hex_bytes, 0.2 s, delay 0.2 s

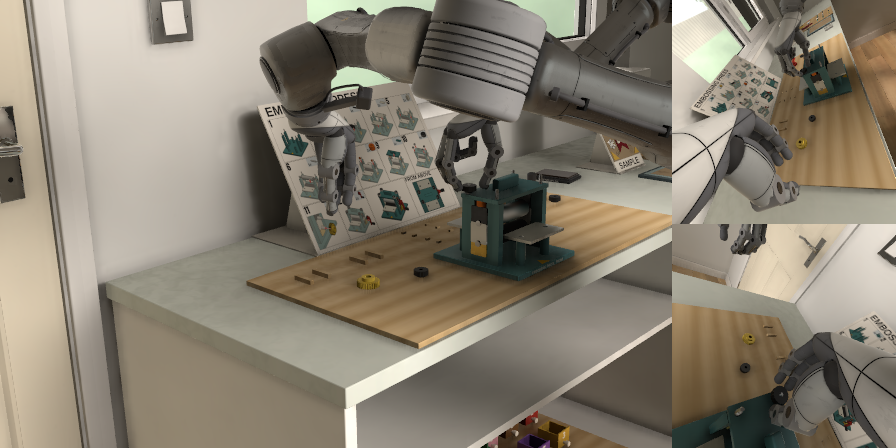R 215 364 1429, 1 100 2, -100 1 5, 27, tips 15 29 134, 26 72 135, 7 72 135, -11 45 64. L -9 323 1186, 0 100 0, -27 0 -96, 29, tips 15 -28 134, 25 -74 135, 7 -74 135, -12 -74 131. Base. Camera 1281, -1 29 96, 100 3 0

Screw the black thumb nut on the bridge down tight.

7F580C7FB8037FB44FBD18008008008008008008008008008008008007FE806802800800800B74800800800800800800800800800800800800800800800
